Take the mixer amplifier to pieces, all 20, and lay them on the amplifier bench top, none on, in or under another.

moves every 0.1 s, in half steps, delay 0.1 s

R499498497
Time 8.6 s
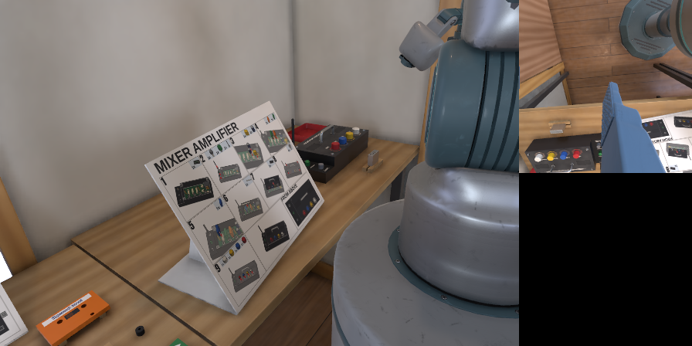C526 R597555419500600500413500451090e568427355

E510507
E535523
E568544
E594561
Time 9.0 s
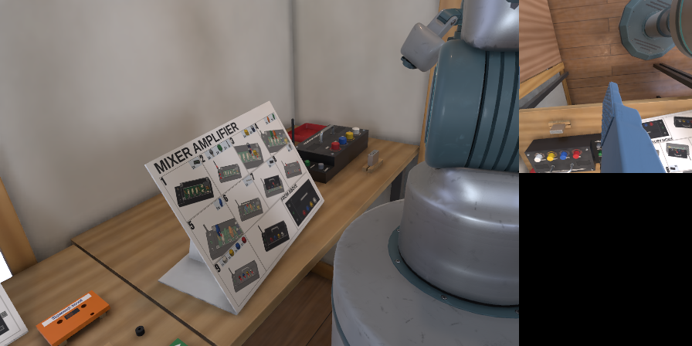C526 R597555419500600500413500451090e568427355

E604567
E591559
E561540
hold
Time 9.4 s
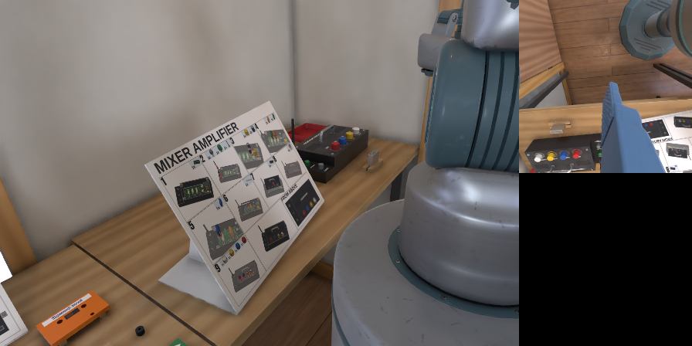C526 R597555419500600500413500451090e568427355

hold
hold
hold
hold
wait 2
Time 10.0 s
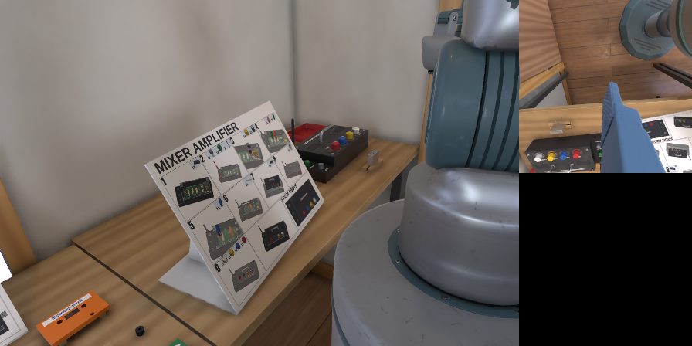C526 R597555419500600500413500451090e568427355

B502495503
B505486510
B509476518
B514466526
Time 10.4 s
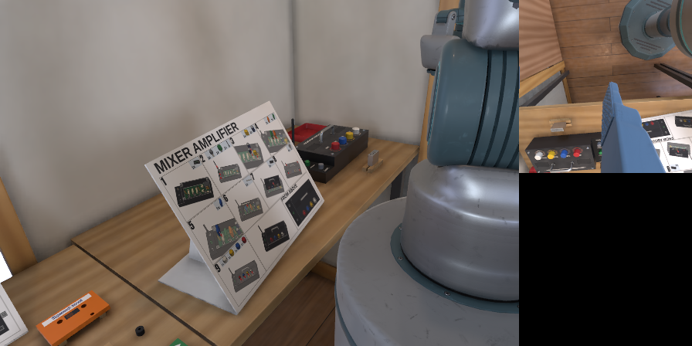C526 R598555424500600500414500448090e571427360

B518457532
B521449537
B523444542
B525440545
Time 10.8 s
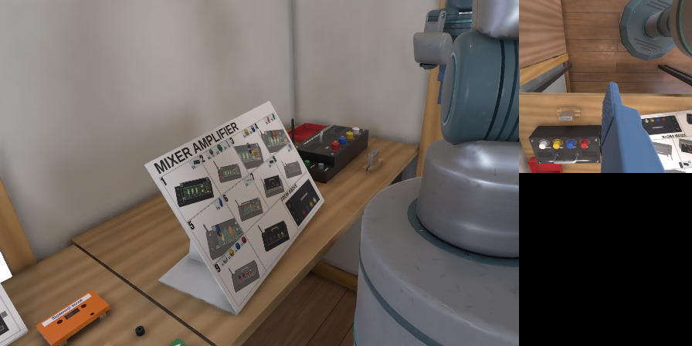C526 R601555446500600500420500440090e580427379

B526438546
B526438546
B525440545
B523444542
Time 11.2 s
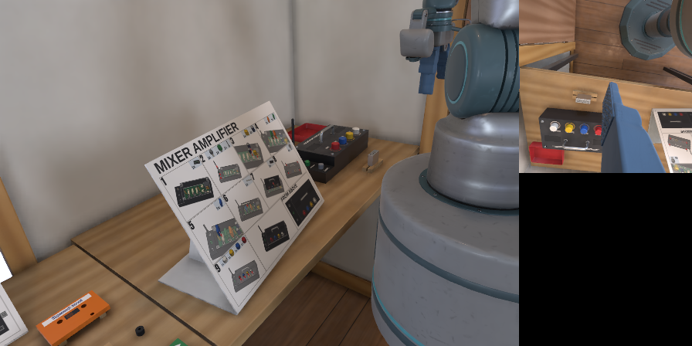C526 R600556474500600500429500429090e589427404

B521450538
B518457532
B514465526
B510474519
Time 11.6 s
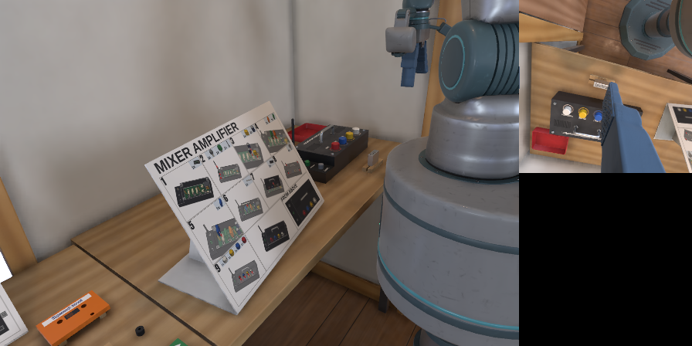C526 R597555494500600499437500423090e593427423

B506485511
hold
hold
hold
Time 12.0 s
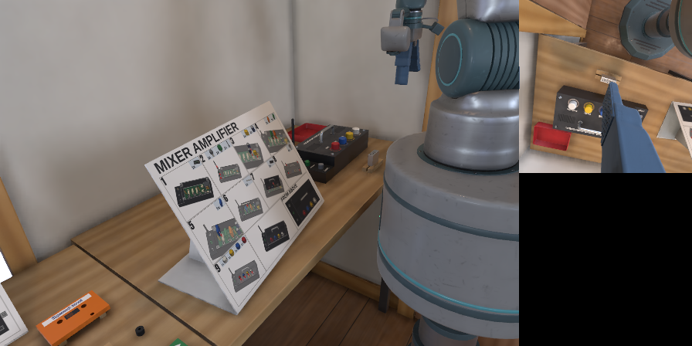C526 R597555497500600500438500421090e594427426

hold
hold
hold
hold
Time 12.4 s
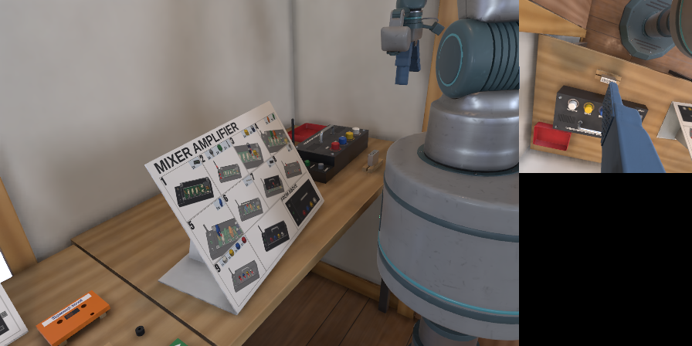C526 R597555497500600500438500421090e594427427

R488494497500500500460
R470490498500504500460
R452486500500522500460
R439486501500544500460
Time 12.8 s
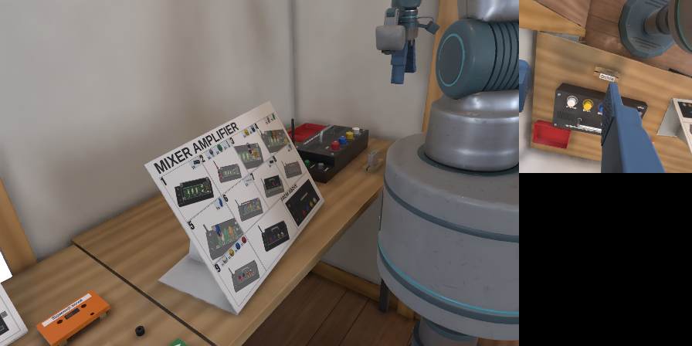C526 R591554497500600500433500426058e592427426

R435486500500560500462
R438486497501566501500
R443488497502566501500
R449490498501568503500
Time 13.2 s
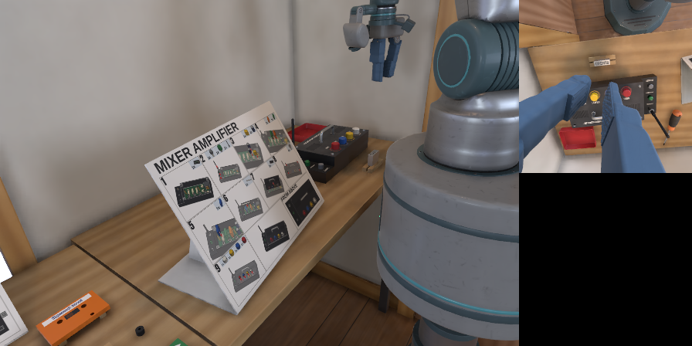C526 R577552498501600500407501464021e588427425

R451492500499568502500
R453492499500568502500
R456494499502568502500
R458494501502568502500
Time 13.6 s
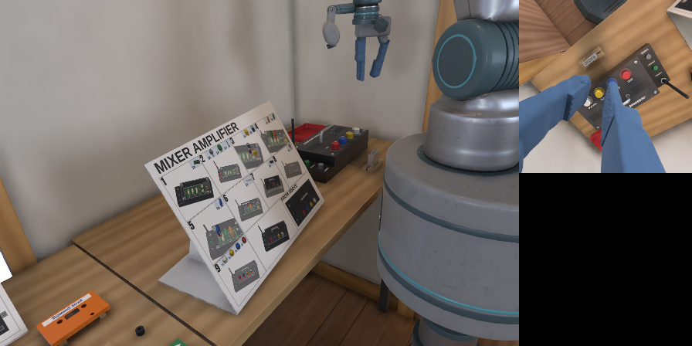C526 R567551498500600500401500514021e585427426

R458494502500566500500
R459494501500566500500
R459494500501568502500
R458494499501568502500
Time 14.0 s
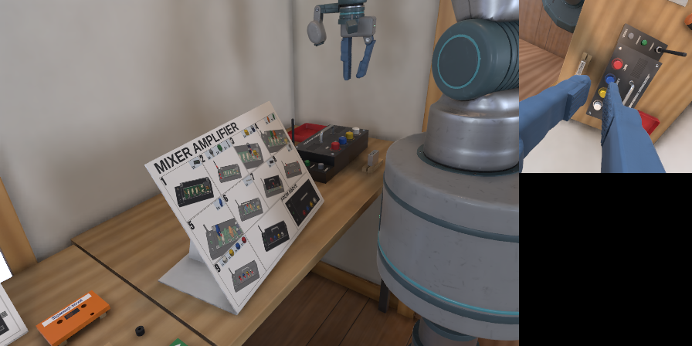C526 R558550499500600500420500560020e582428427

R459496499500568500500
R455496500500568500500
R454496500502568501500
R454498498502566501500
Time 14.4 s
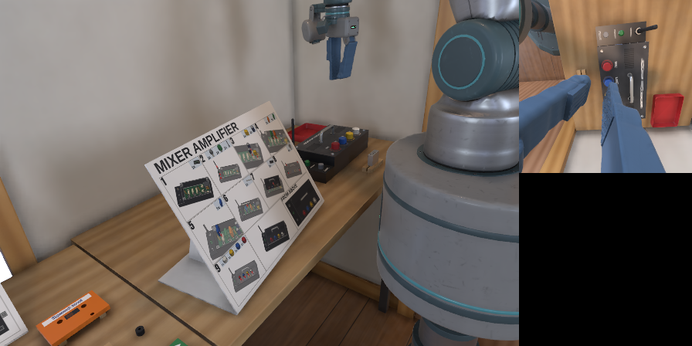C526 R549549500501600500460500592021e579429429

R452496499502566501500
R451496498499568502500
R450496498500568502500
R446496498500566500500
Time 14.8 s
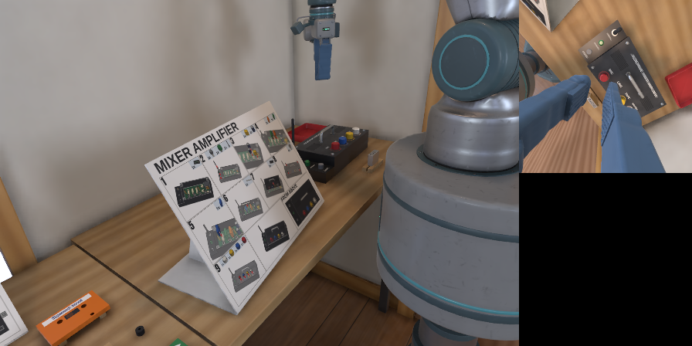C526 R538549500500600500509500600021e575430431

R442496499500562500500
R441498501500556502500
R449500500501538502500
R462498498500520500500
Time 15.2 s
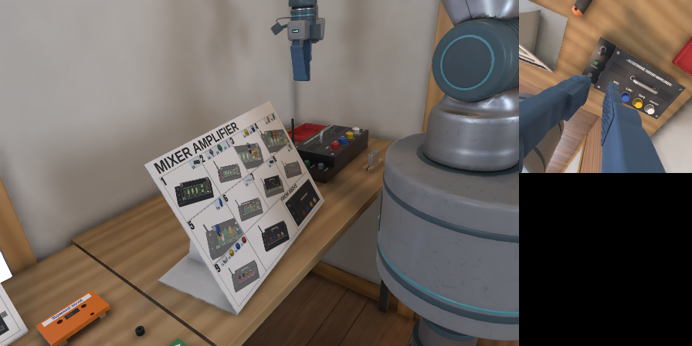C526 R526549500500600500547500588021e569432434

R474498498500508500500
R481496499
hold
R499498498
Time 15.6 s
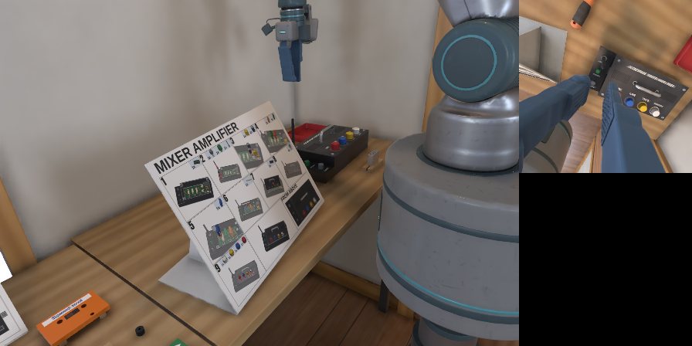C526 R521549501500600500550500587021e567433435

hold
R501498497
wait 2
R502496496
R501496495
hold
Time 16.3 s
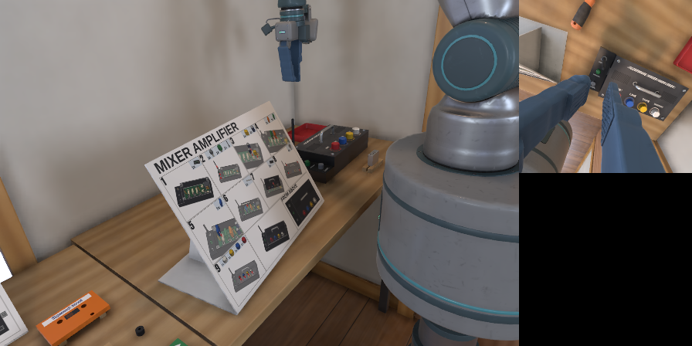C526 R522549500500600500550500587020e567433434

hold
hold
R501500497
R501512497e498516501
R501528497e498534501
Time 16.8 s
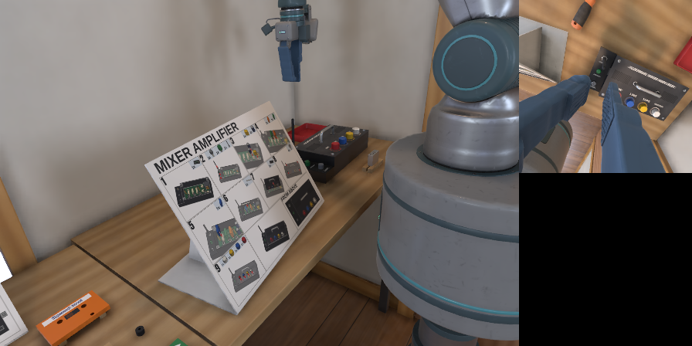C526 R521550500500600500550500587020e567434434

R501544497e498546504
R502552499e495548507
R502550499e496546505
R501542497e498544504
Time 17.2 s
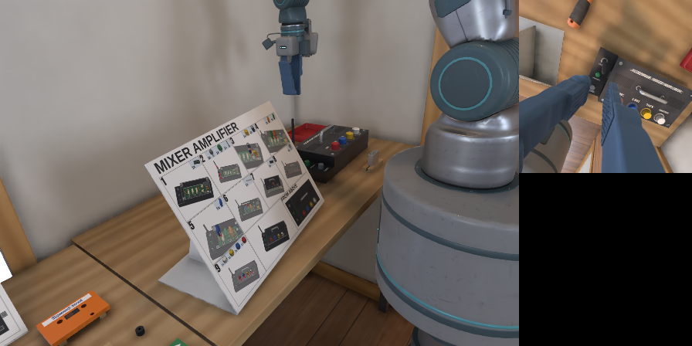C526 R522561500500600500550500587020e567444435

R501536497e500542500
R501538497e498544501
R501540497e498544501
R501532497e500542500
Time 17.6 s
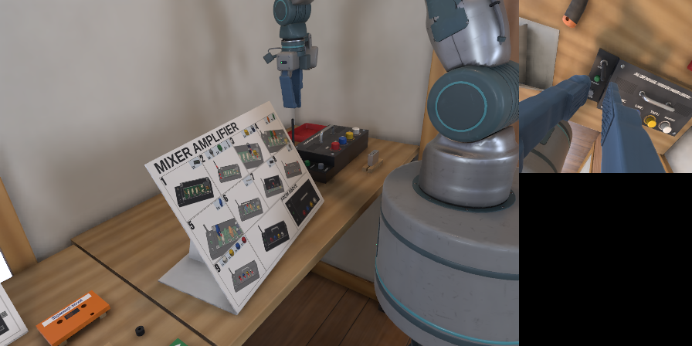C526 R522570500500600500550500587020e567453435

R501518497e502532496
hold
hold
hold
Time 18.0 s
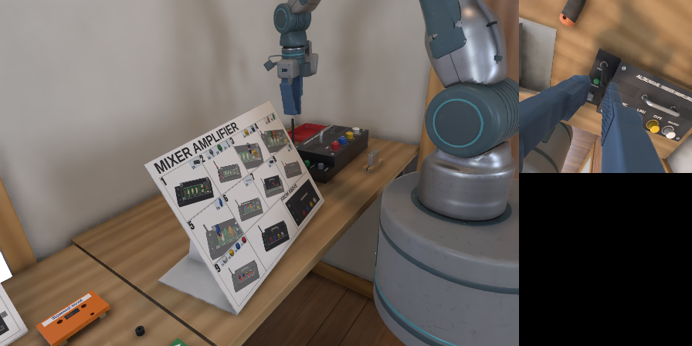C526 R522572500500600500550500587020e567457434

hold
hold
R498518501500502500500
R495540503
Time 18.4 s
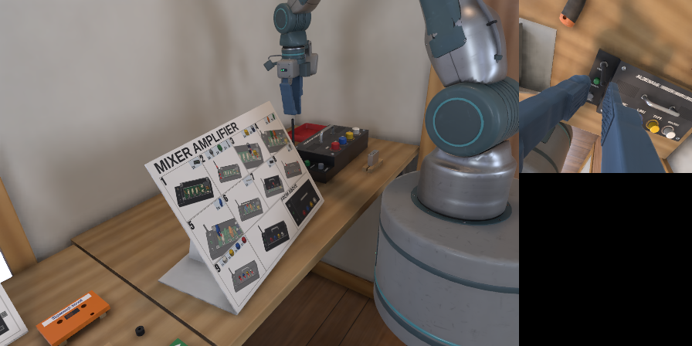C526 R521574500500600500550500586020e567457435

R497552502
R500548500
R502542499
R501536497
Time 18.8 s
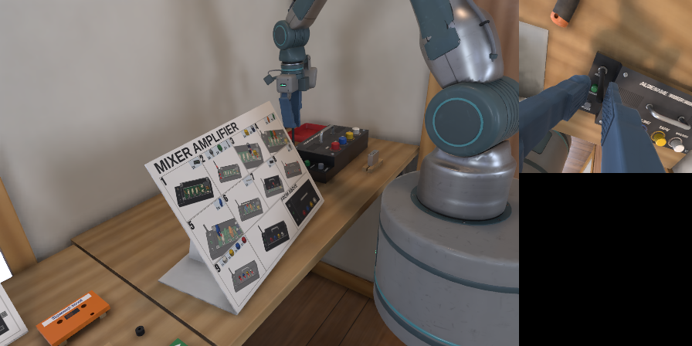C526 R521585501500600499551500586020e563461440

R500526496
R499514494
R500506496
hold
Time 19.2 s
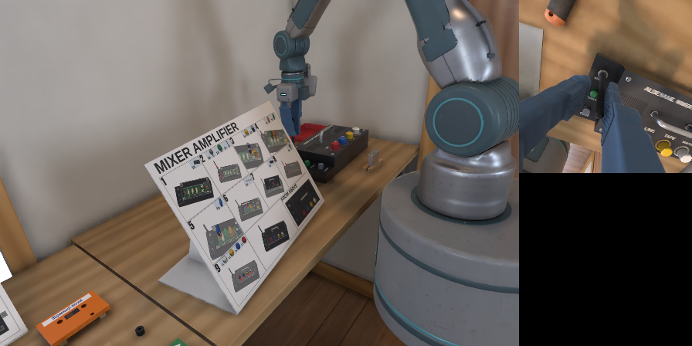C526 R521589501500600500551500586021e562462442

R501498497
hold
R501496497501500502480
hold
R501498497
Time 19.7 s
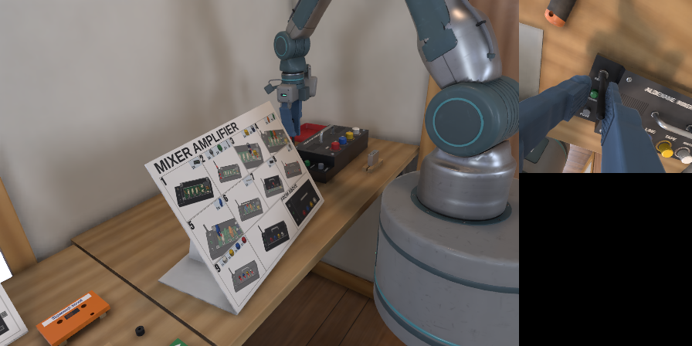C526 R521589500499600500551500586008e562462442

hold
R500498500500492500500
R499498498502458499500
R497498499502420499500
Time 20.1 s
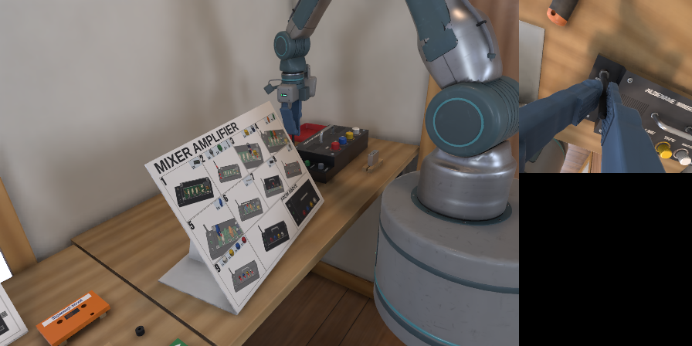C526 R520589500500600500539500592006e562462442

R496498500500400500500
R493498497500396500500
R494500496502396500500
R493500495502398500500
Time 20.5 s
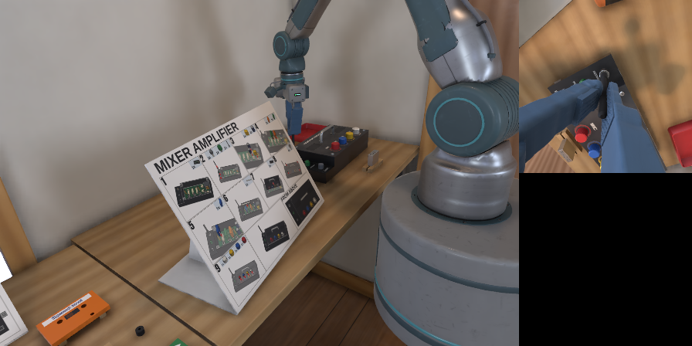C526 R520589501500600500466500594006e561462442

R494500494500398500500
R493500491500398500500
R495500490500396500500
R496500488500396500500
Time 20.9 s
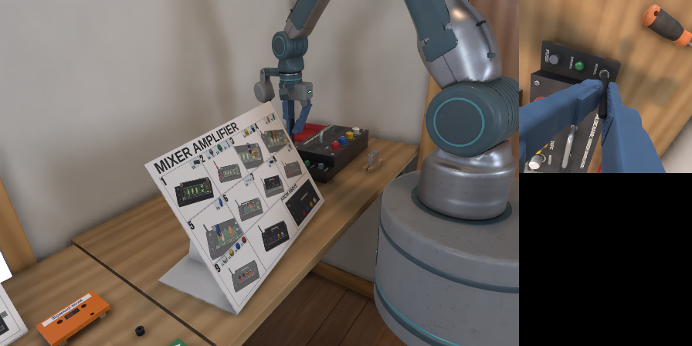C526 R519589501500600500410500545006e561462442

R496500488500398500500
R499500488500398500500
R499500486500398500500
R500500486500404500514
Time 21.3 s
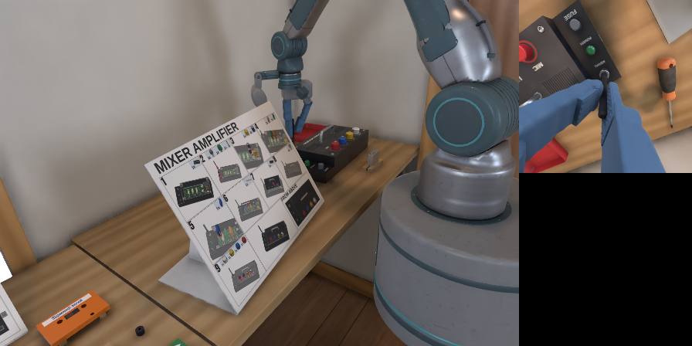C526 R519589500500600500404500470006e561462441

R502500488500440500511
R501500489500478500500
hold
R501498498500508500500
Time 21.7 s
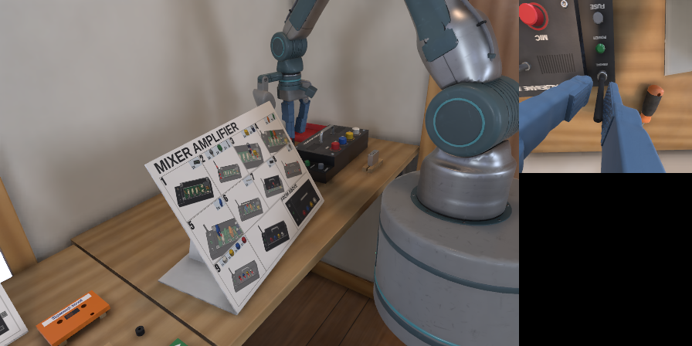C526 R519589498500600500416500446017e561462441

R498498499500542500500
R494496501502580501500
R495496502502600501500
R499496502499602502500
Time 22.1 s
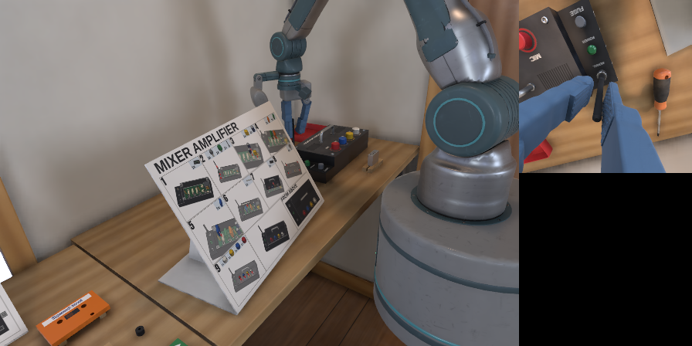C526 R518589499500600500400500492017e560462441

R502496504500602502500
R504498504500602500500
R505498503500602500500
R504498503500602500500
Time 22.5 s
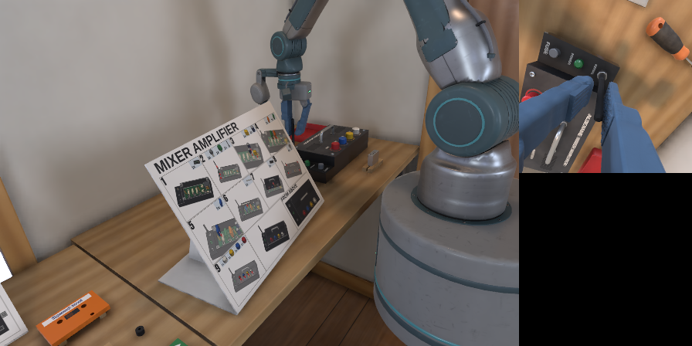C526 R518589500500600500423500563017e561462442

R504496502500602500500
R507498501500602500500
R507498499500602500500
R507498498500602500500
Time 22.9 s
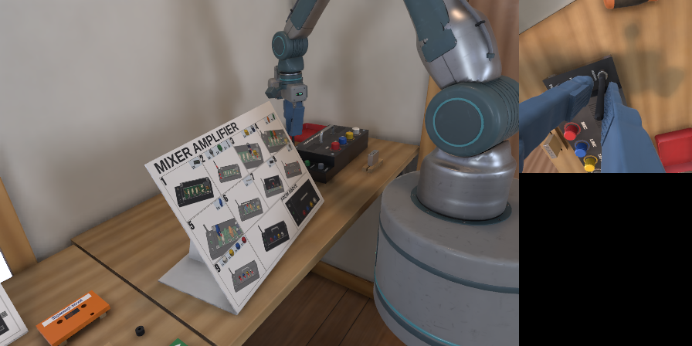C526 R520589501500600500488500599017e561462442

R506496497502602498500
R506496496502594498500
R503498495500560500500
hold
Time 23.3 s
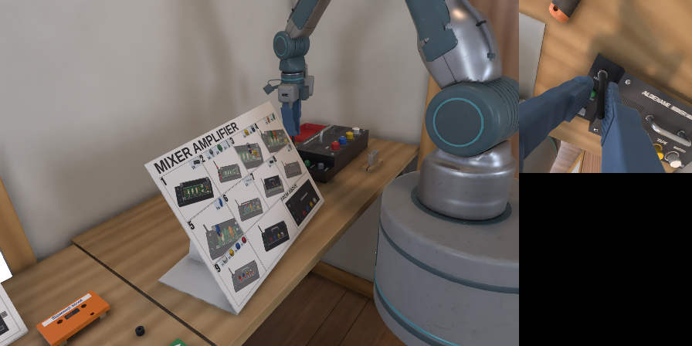C526 R521589501500600500549500587017e562462442

hold
hold
R501498497500500500483
R500498496
hold
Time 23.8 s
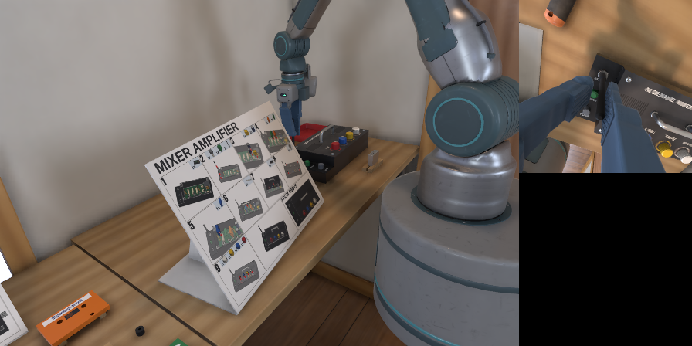C526 R521589501500600500551500586017e562462442

hold
hold
hold
R499496498500476500500
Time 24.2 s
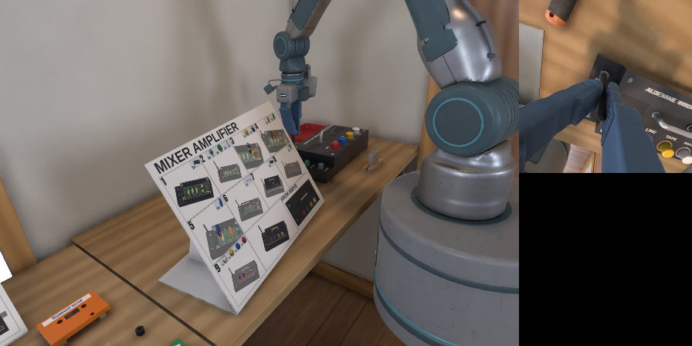C526 R520589500500600500551500586006e562462442

R497496499502436499500
R495496498502408499500
R495496497500400500500
R496496497500398500500
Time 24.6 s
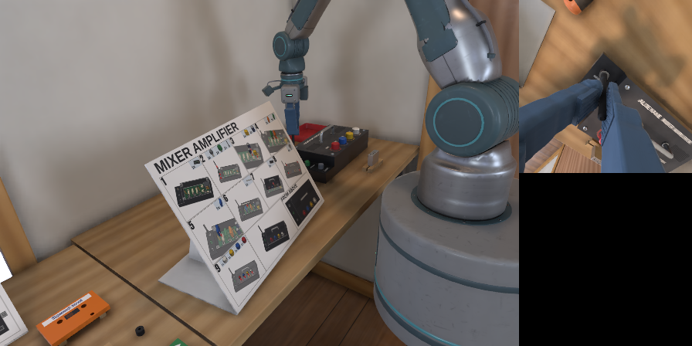C526 R520589500500600500503500600006e561462442

R494496496500398500500
R495496495500398500500
R494496493500398500500
R496496492500398500500
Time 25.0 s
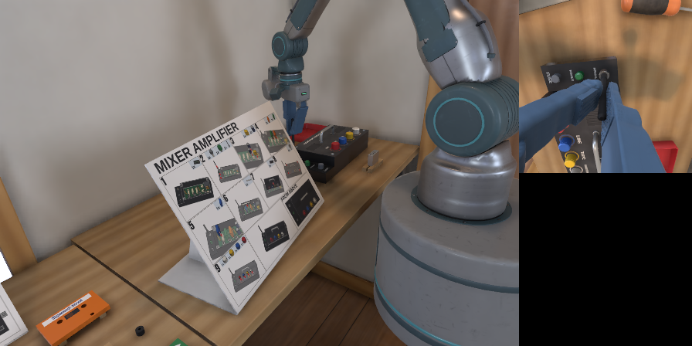C526 R519589500500600500433500575006e561462442

R496496490500398500500
R496496490500398500500
R496498491500398500500
R498498490500398500500
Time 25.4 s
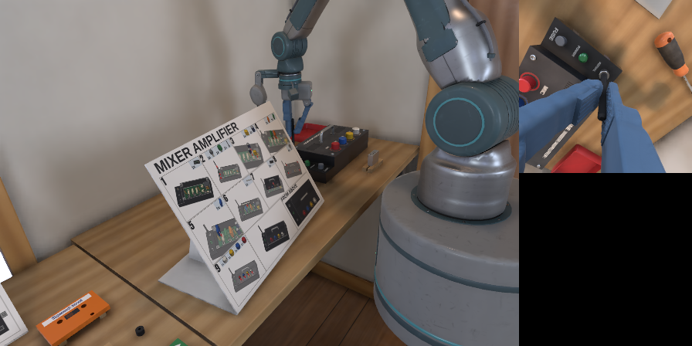C526 R519589500500600500400500508006e561462441

R500498490500398500500
R500498490500420500514
R499498491500460500511
hold
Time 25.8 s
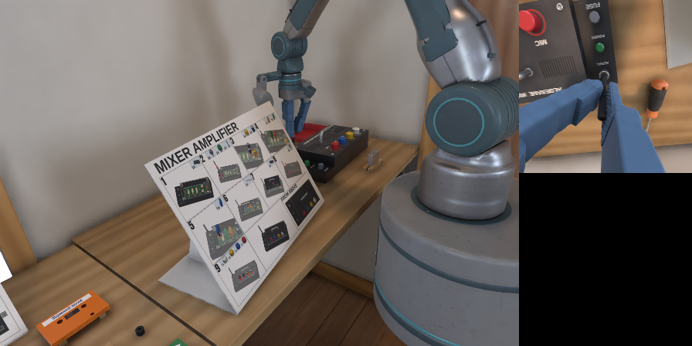C526 R519589499500600500415500447011e561462441

hold
R500498500500524500500
R497498501500564500500
R496498500500594500500
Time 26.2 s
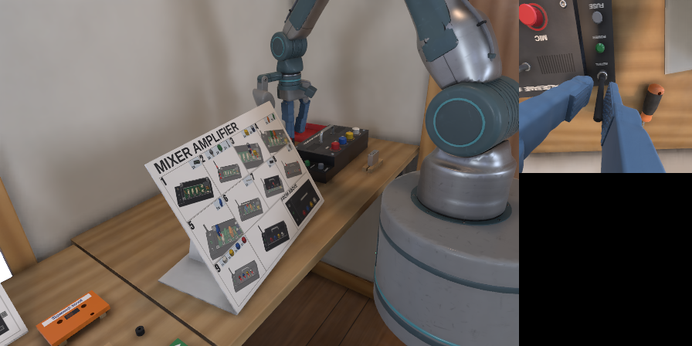C526 R518589499500600500410500457018e561462441

R497498501499602502500
R501496504500602502500
R504496506502602500500
R505498503502602500500
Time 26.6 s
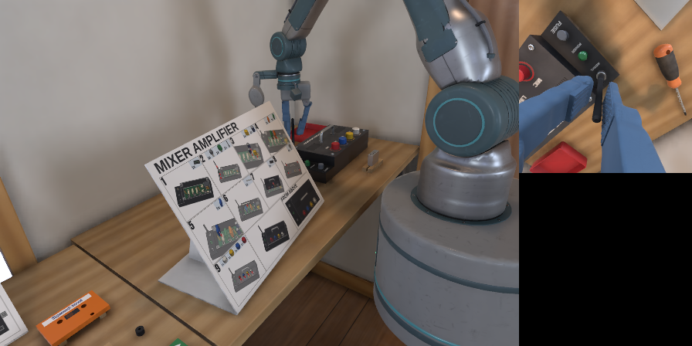C526 R518589500500600500405500530018e561462442

R503498503500602500500
R504498502500602500500
R504498501500602500500
R507498500500602500500
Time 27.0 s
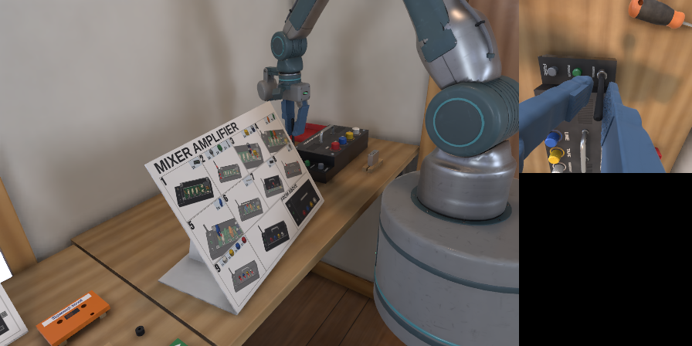C526 R519589501500600500452500588018e561462442

R507496499500602500500
R507496495502602500500
R506496494502602500500
R505496493500578500500
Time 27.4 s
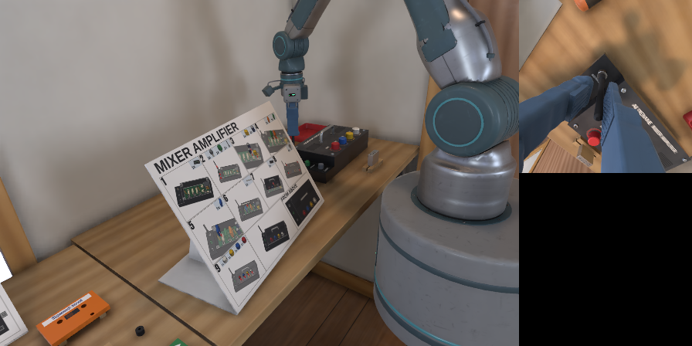C526 R520589501500600500526500597018e562462442

R501498497500538500500
hold
hold
R501496497
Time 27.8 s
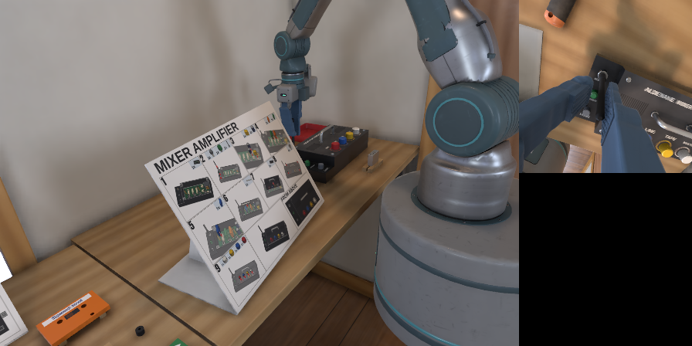C526 R520589501500600500551500586018e562462442

R501496497500500500483
hold
hold
hold
hold
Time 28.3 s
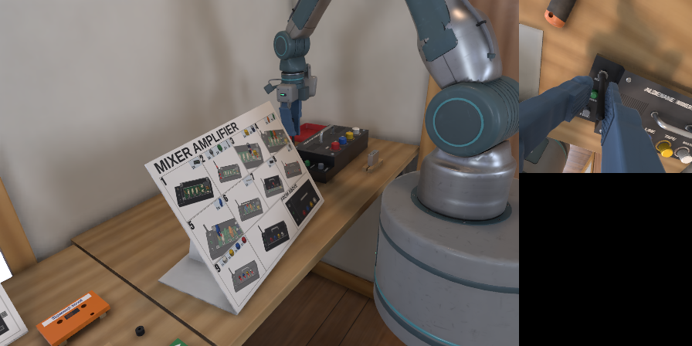C526 R520589501500600500551500586018e562462442

hold
hold
hold
R502496499500476500500
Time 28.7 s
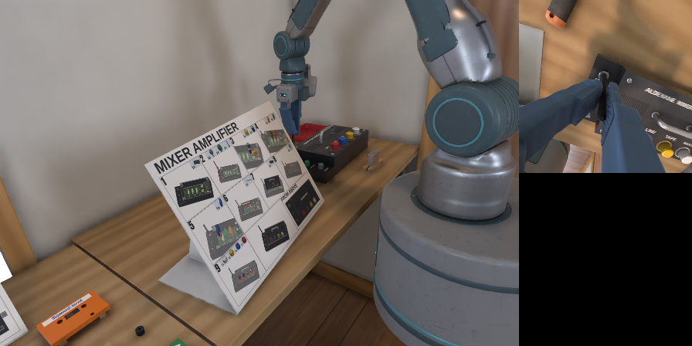C526 R520589500500600500551500586007e562462442

R499496498502436499500
R498496496502408499500
R497496497500398500500
R498496496500398500500
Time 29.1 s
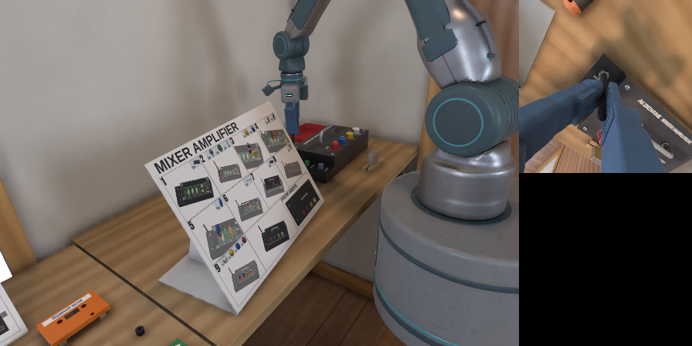C526 R520589500500600500503500600006e561462442

R496496496500398500500
R497498495500398500500
R498498495500398500500
R498498493500398500500
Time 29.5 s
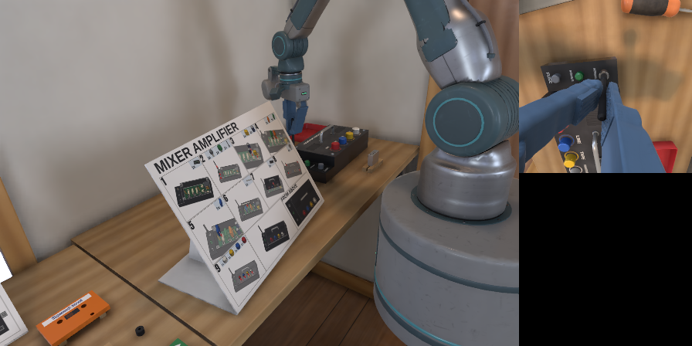C526 R519589500500600500433500574006e561462442

R497498494500398500500
R499498494500398500500
R499498492500398500500
R501498492500398500500
